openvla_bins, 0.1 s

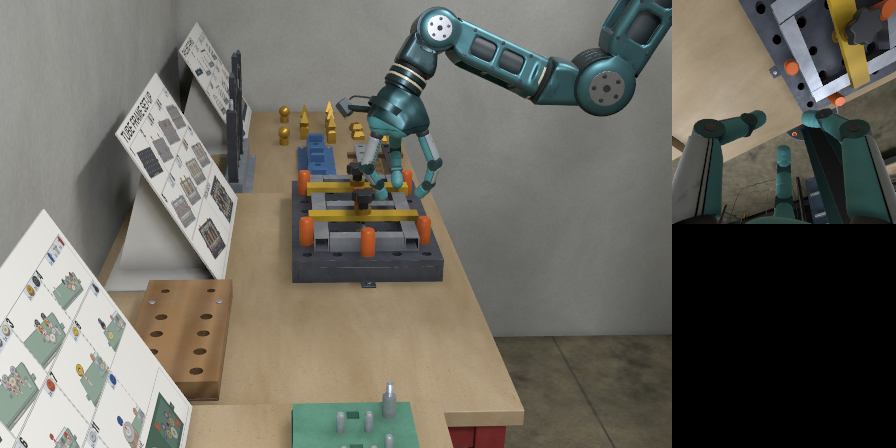R 99 -59 1384, 5 92 39, 84 -25 48, 49, tips 0 -33 152, 28 16 152, -29 16 152. Base. Camera 599, 1 -93 -37

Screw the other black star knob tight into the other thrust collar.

132 132 119 127 121 129 85 128 128 128 128 128 128 128 128 128 128 128 128
